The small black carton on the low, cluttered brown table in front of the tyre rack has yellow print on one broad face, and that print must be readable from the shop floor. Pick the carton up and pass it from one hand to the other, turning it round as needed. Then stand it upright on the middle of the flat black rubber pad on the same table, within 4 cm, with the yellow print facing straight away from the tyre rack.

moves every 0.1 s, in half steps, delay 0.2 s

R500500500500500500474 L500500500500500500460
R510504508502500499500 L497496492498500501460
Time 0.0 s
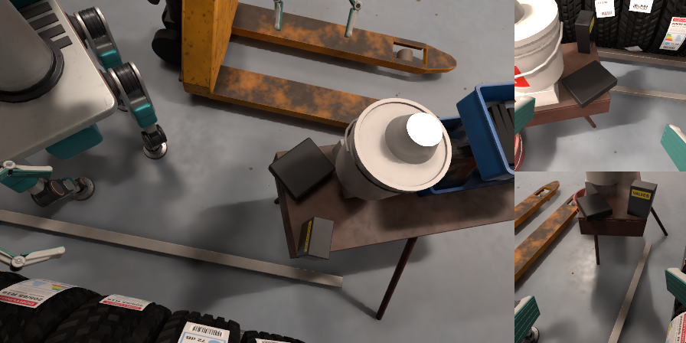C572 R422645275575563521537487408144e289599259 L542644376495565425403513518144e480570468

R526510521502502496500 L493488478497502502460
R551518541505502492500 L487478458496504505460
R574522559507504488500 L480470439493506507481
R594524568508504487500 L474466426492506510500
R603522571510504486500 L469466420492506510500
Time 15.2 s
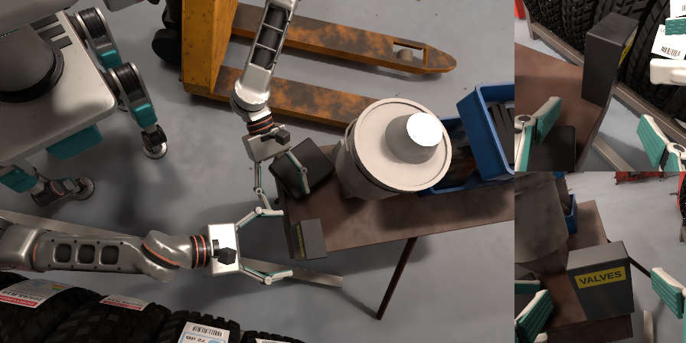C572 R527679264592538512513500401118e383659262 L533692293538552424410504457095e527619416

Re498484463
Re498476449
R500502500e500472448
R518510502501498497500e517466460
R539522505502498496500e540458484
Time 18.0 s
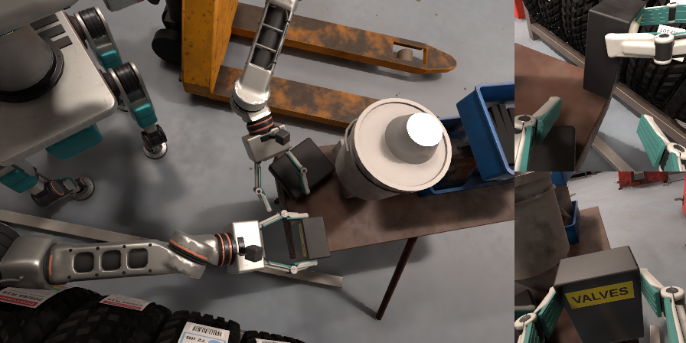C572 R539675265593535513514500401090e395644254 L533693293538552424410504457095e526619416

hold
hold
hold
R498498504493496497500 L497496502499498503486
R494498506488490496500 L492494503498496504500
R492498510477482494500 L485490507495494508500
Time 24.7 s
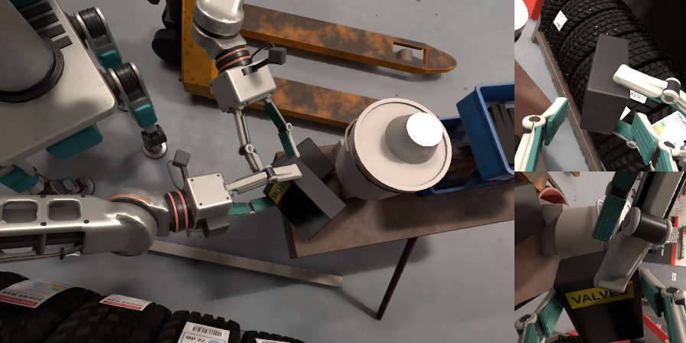C572 R521641286589534529525409532090e391574262 L520640298543541420429461442081e508592431

L528524444
L522522450
L518516462
L511512474
L507506486
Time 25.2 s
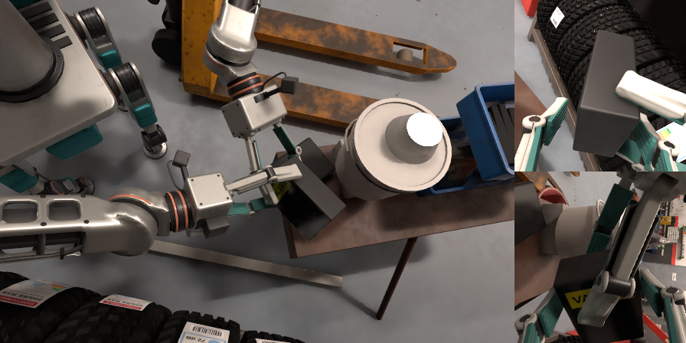C572 R521641286589534529525409532090e391574262 L525645288542542420429460442081e508599423

hold
L501500497
L499500498500500500460
L500500500500500500460
L500498500500500500460
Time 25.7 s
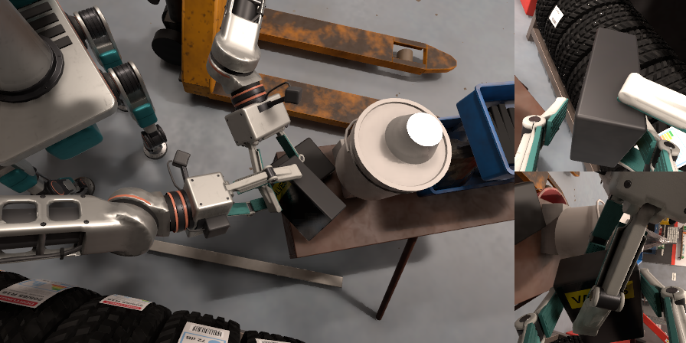C572 R521641286589534529525409532090e391574262 L526647285542542420429460442081e507601420

L500498500500500500460
L500498500500500500474
hold
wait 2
R500498500500500500525
hold
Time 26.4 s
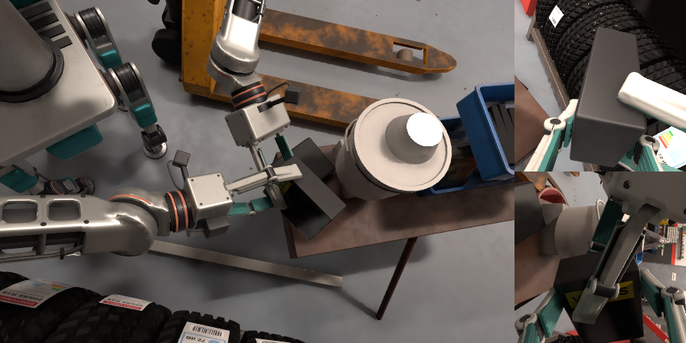C572 R521641286589534529525409532090e391574262 L526647285542542420429460442050e507601420

hold
R500502500
hold
hold
R493498497
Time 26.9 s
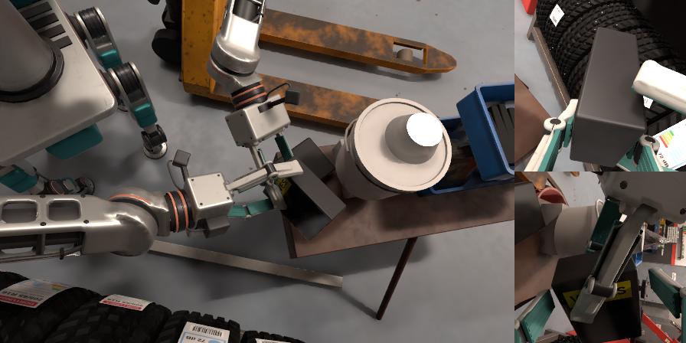C572 R522641285589534529525409532115e391574262 L526647285542542420429460442050e508601420

R484494494
R470492484 L499500503498504497500
R460488471 L498506511496510493500
R462494456 L497516521497520488500
R475504443 L494524530496532483500
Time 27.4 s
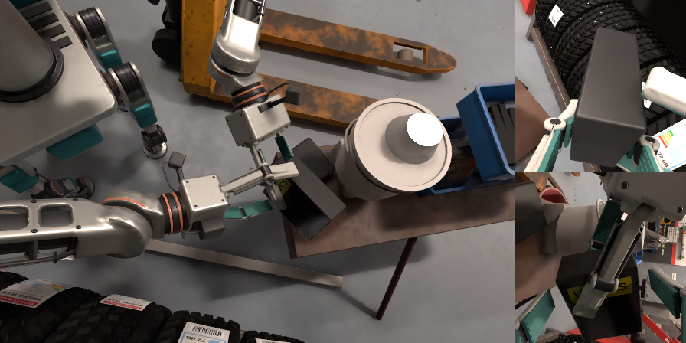C572 R519640284589534529525409532115e389574259 L526647285541542419428460443050e507601420

R492512443 L492528536500540481500
R504516452 L491532537504546483500e514456536
R508512468 L494530535507548486500e524450525
R506508480 L496530534511548488500e528448513
L497526533512546490500e524454508
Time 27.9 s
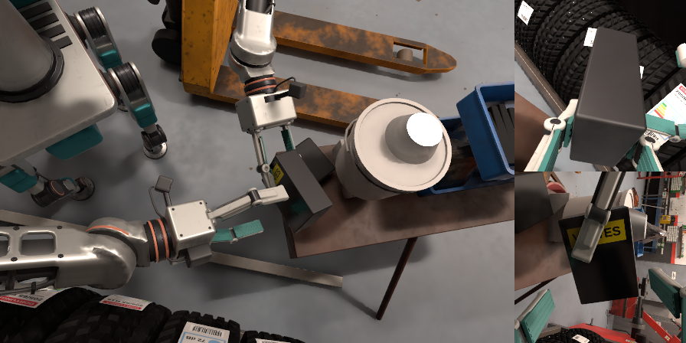C572 R515641274589534529524409532115e386572254 L525652291525538411413469463050e507597427

L498524530514546489500e522460500
R500500500e497506499 L499520527517544489500e523464492
L500522526518544488500e526466485
L504520524521544489500
L504518524521544489500
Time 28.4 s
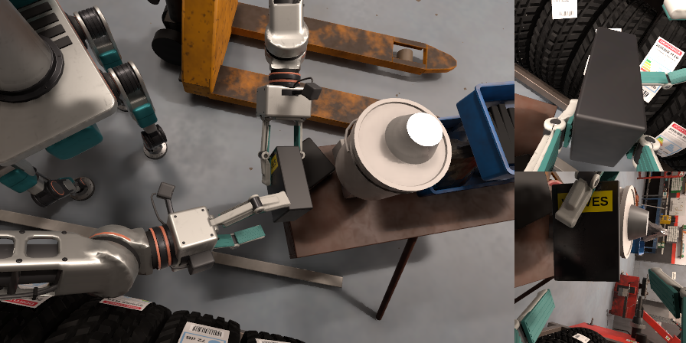C572 R516642272589534529525409532115e387573256 L524658297496547412402479494050e513586428

L506514520520544487500
L507514522522542486500
L508512519522540486500
L508512519523540485500
L509510518523540485500
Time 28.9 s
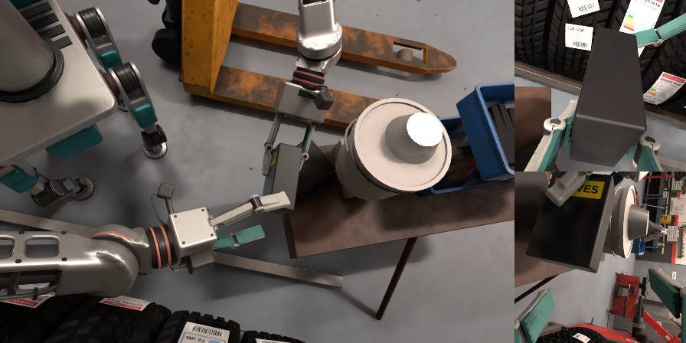C572 R516642272589534529525409532115e387573256 L525662301477560423403486519050e518582423

L509510518522540483500
L510508515524540482500
L510508515523540480500
L511506514522538479500
L511506514522538479500
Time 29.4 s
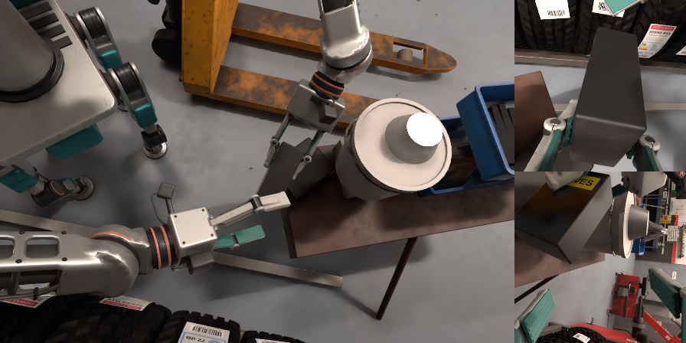C572 R516642272589534529525409532115e387573256 L526664305465575443411492544050e521581415

L514506515521538477500
L513504513521538477500
L515504512520536475500
L515504512520536475500
L515502512520536473500
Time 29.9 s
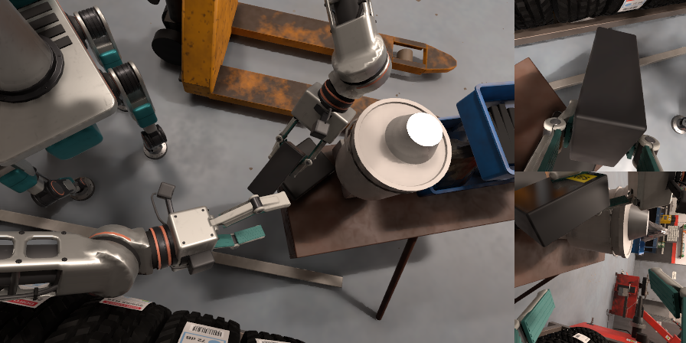C572 R516642272589534529525409532115e387573256 L529666308466587466425496566050e523581406

L517502511520536473500
L517502511518536472500
L517502511516536470500
L518500510514536470500
L518500510515536469500
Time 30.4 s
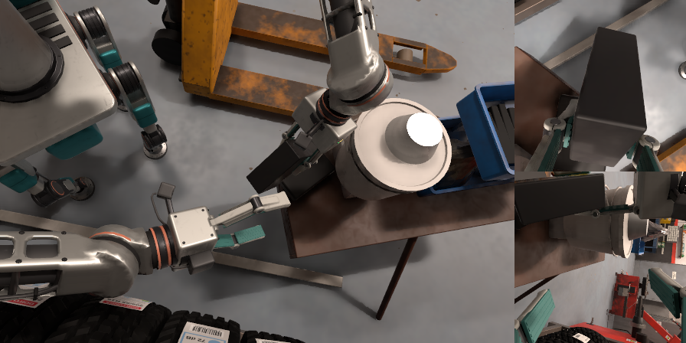C572 R516642272589534529525409532115e387573256 L532667310478597486443499582050e524580398

L520498509514536470500
L520500509513536468500
L522500507512536466500
L522500507509534466500
L520500509509534466500
